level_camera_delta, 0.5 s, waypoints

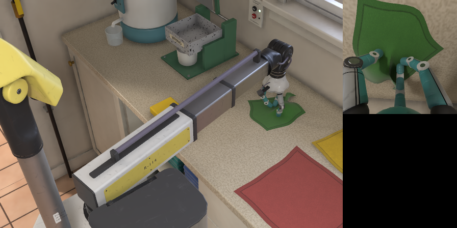R 312 1199 1337, 0 100 1, -24 -1 97, 30, tips 0 -50 147, 8 5 146, -8 6 146. Camera 2114, -4 67 74, 100 6 0

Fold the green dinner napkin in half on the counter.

R500501501501500500487t500521499i502500501m499500501
